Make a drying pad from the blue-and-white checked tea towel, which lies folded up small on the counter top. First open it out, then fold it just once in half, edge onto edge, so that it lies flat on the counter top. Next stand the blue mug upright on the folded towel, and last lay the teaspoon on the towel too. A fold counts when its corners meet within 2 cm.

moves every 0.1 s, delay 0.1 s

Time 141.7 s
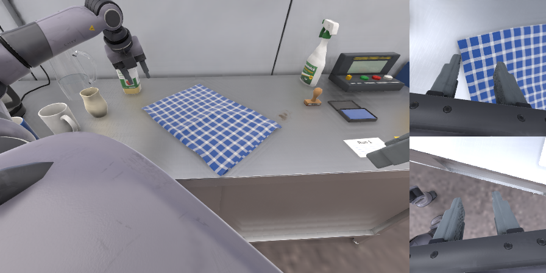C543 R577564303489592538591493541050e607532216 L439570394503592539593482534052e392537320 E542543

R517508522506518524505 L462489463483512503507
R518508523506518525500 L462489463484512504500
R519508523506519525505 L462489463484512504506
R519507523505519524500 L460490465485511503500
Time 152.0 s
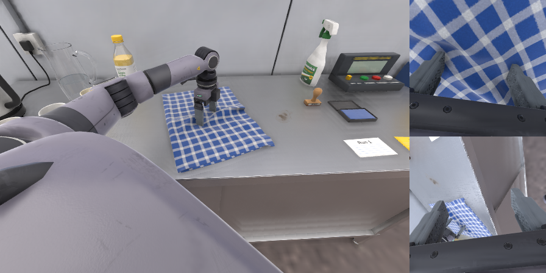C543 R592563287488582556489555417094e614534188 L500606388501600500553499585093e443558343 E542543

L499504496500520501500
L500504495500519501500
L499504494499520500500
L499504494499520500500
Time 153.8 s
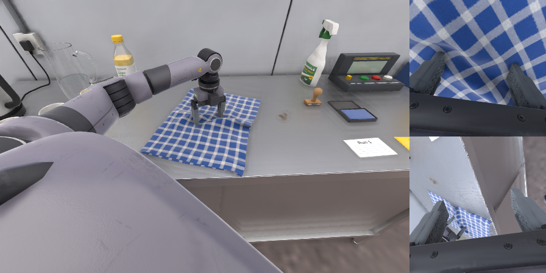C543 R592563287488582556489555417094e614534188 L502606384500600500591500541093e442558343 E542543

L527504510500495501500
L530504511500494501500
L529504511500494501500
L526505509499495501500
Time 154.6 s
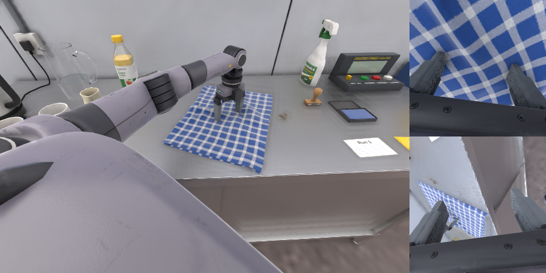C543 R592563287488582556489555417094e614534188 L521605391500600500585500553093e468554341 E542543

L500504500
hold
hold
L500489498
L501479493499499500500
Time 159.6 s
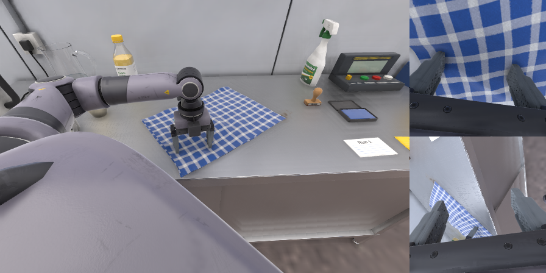C543 R592563287488582556489555417094e614534188 L488606346500600500598500520093e416555337 E542543

L485503501500506500500
L476502501499510500500
L471502501499513500500
L468502501500513500500
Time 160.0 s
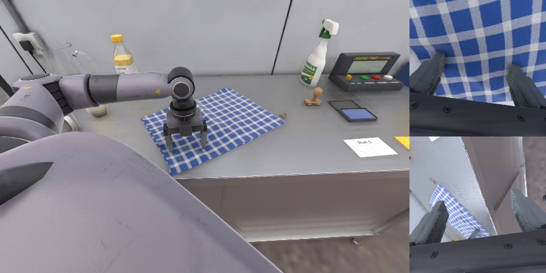C543 R592563287488582556489555417094e614534188 L481606347500600500599500511093e412552335 E542543

L468502501500513501500
L468502501500513500500
L469502501500513500500
L468502501500512501500
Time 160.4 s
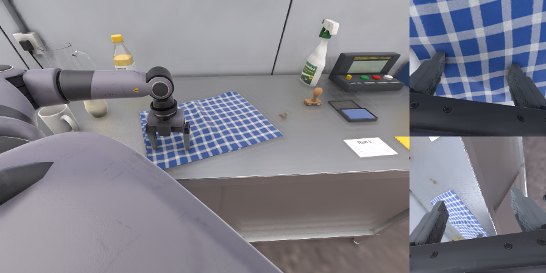C543 R592563287488582556489555417094e614534188 L469606347500600500600500492093e401546328 E542543

L468502501499512501500
L467502501500512500500
L467502501500511500500
L468502501500510501500
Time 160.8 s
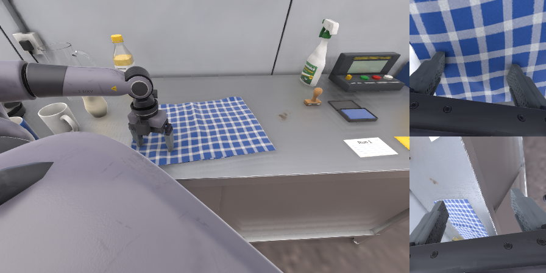C543 R592563287488582556489555417094e614534188 L456606348500600500597500475093e392538320 E542543

L471502502500509501500
L477502501500507500500
L486502501500504500500
hold
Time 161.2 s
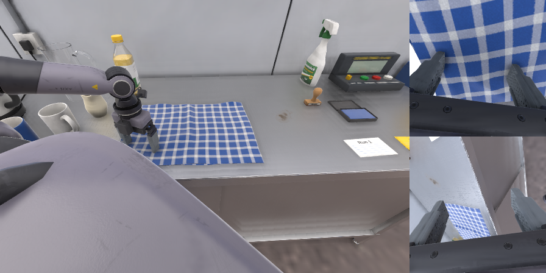C543 R592563287488582556489555417094e614534188 L446606349500600500594500465093e387530313 E542543

L499502500
hold
R496503502502500500500
R487513507507498500500
R477523512512496499500
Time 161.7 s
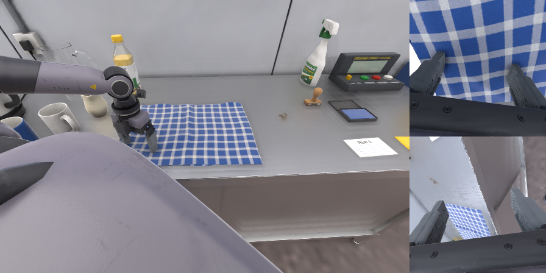C543 R592563288488581557489556418094e614534187 L445606349500600500593500464093e387530312 E542543

R470527514515496499500
R467528515516495499500
R466530515516495499500
R466531516517495499500
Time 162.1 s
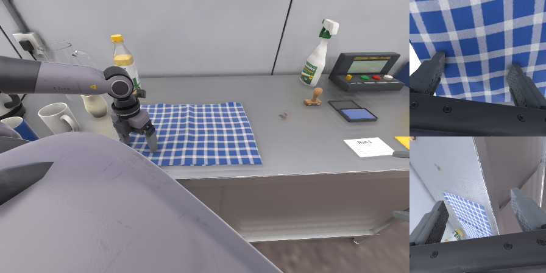C543 R581574293485569571494571430094e615542187 L445606349500600500593500464093e387530312 E542543

R466530515517495500500
R465529514517494500500
R466528514517494499500
R465529514517495499500
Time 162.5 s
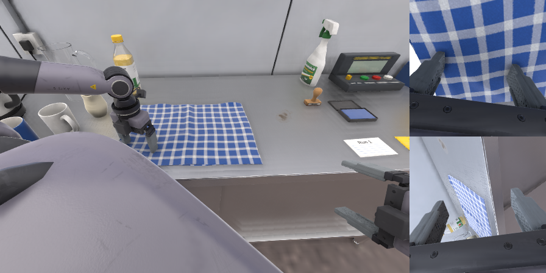C543 R566586300480550584499586449094e613558190 L445606349500600500593500464093e387530312 E542543

R467529514516495499500e469568500
R470527512515496499500e461568495
R475523510513497499500e458559493
R480518509511497499500e462544494
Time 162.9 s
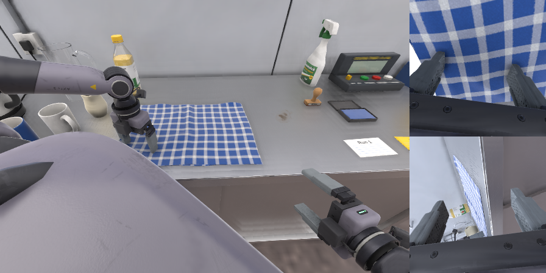C543 R552598305473530592503595470094e601584191 L445606349500600500593500464093e387530312 E542543

R484516507509498499500e469532496
R489511505506499500500e479520497
R494505502
R498502501501500500500
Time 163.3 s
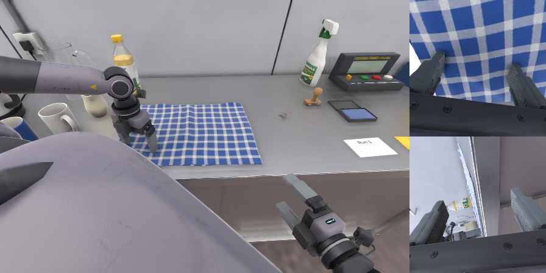C543 R545605308471518594505598483094e588598189 L445606349500600500593500464093e387530312 E542543

hold
hold
R506491492496499499500e510491496 L499487500
R512483484492499498500e518484491 L498471499
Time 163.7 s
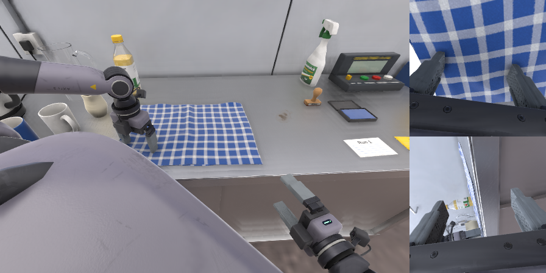C543 R545605308471517594505599484094e587599189 L445606349500600500593500464093e387530312 E542543

R515479479491498497500e522480489 L492458497
R514480479491498496500e524476490 L482456494499499500500
R514479479491498496500 L471459492499497500500
R514479479491498497500 L464465490500496500500
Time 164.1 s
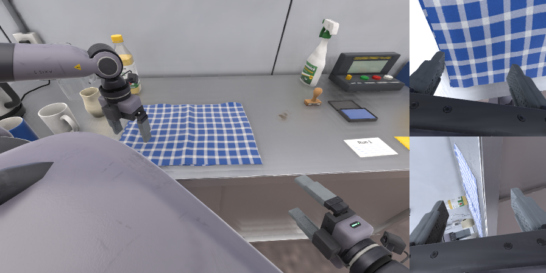C543 R550597300470529591509596472094e595591185 L441591347500600500594500465093e384526305 E542543

R514480480491498497500 L460468488500496500500
R513480481491499497500 L460470489500496500500e490491460
R511483483493499498500 L465474490500496500500
R509487487494499498500 L472481492499497500500
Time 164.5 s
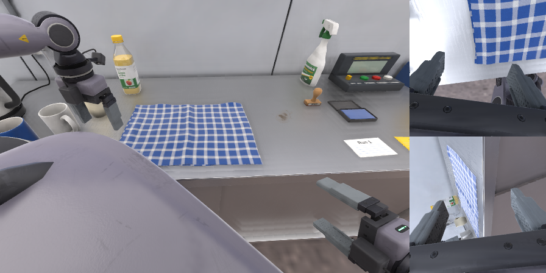C543 R556589292469542585514591460094e604579181 L425578343500600500595500470093e379520288 E542543

R506493493 L484489495
L494496499
R500500500
hold
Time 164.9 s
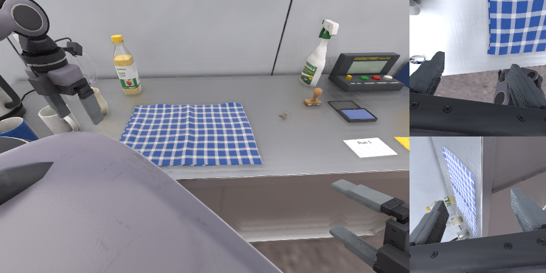C543 R558586288469547583516588456094e607574179 L418572341500600499596500473093e378519281 E542543

L498500500
L483500502
L467500503
L456499504501500500500
